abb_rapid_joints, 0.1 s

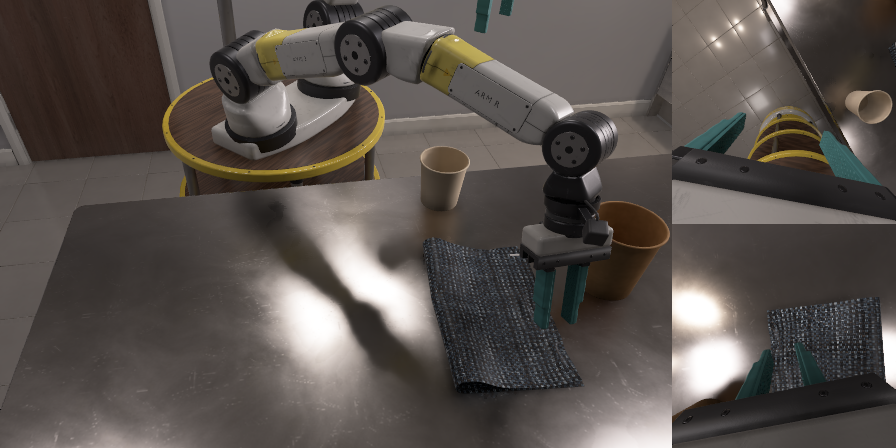R joints 4 61 -8 39 -13 66 36, 843 -311 964, 20 -20 -96, -65 -76 2, 34. L joints -19 3 -12 98 -9 80 8, 489 161 1195, 0 0 -100, 0 -100 0, 110. Camera 892 -911 1577, -46 61 -65, 80 60 -1
T_ROB_R: MoveAbsJ [3.9,60.7,-8.4,39.4,-12.8,65.6,36.4], vmax, fine, tool0;
T_ROB_R: g_MoveTo 33.9;
T_ROB_L: MoveAbsJ [-18.7,3.1,-12.0,98.2,-8.7,79.9,8.3], vmax, fine, tool0;
T_ROB_L: g_MoveTo 110.0;

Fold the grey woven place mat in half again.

T_ROB_R: MoveAbsJ [3.6,55.9,-6.5,47.4,-13.5,63.1,29.1], vmax, fine, tool0;
